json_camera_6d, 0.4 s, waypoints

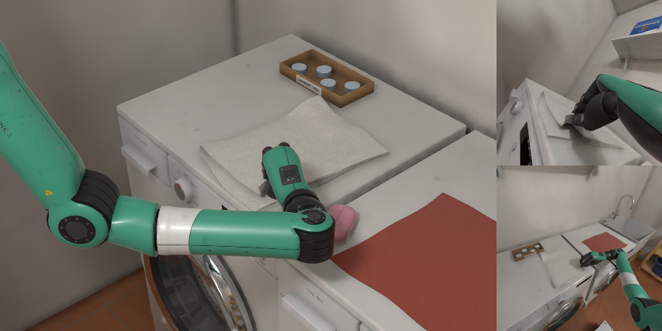R 49 21 1476, -7 12 99, -13 -99 11, 0, tips 24 47 155, 32 62 155, 6 62 153. Camera 962, -4 -80 -60
{"arm": {"position": [0.049, 0.021, 1.476], "rotation": [-0.989, 0.118, -0.087, -0.128, -0.986, 0.109], "gripper": 0.000, "thumb": [0.024, 0.047, 0.155], "index": [0.032, 0.062, 0.155], "middle": [0.006, 0.062, 0.153]}}

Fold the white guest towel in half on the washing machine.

{"arm": {"position": [0.038, 0.026, 1.468], "rotation": [-0.989, 0.116, -0.090, -0.127, -0.982, 0.139], "gripper": 0.000, "thumb": [0.025, 0.082, 0.140], "index": [0.028, 0.040, 0.145], "middle": [0.007, 0.056, 0.149]}}
